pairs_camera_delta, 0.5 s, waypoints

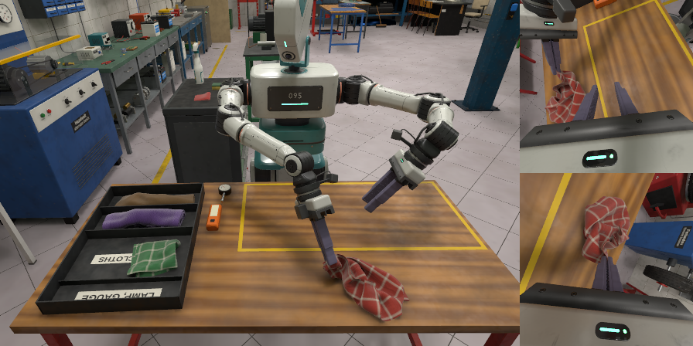R 181 222 822, 31 95 -3, 24 -10 -97, 2. L 316 86 925, -56 70 45, 15 -45 88, 40. Base. Camera 1535, -2 -85 -53

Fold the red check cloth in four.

R: position x=-13 y=-65 z=-13 rotation rx=-0.9 ry=+1.7 rz=-0.2 grip=-2 | L: position x=-6 y=-9 z=+7 rotation rx=+0.0 ry=-3.5 rz=+0.9 | base forward=+0 left=+0 turn_left=+0.0
